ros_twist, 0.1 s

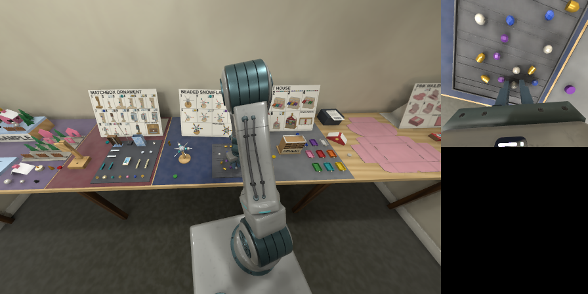R 439 -49 27, 0 0 -100, 21 -98 0, 20. Base. Camera 0 134 713, 65 -14 -75, -21 -98 0

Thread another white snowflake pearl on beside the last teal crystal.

twist: {linear: {x: 0.000, y: 0.001, z: -0.018}, angular: {x: 0.00, y: 0.00, z: 0.00}}
gripper: {position: 0.020}
cmd_vel: {linear: {x: 0.000, y: 0.000}, angular: {z: 0.00}}
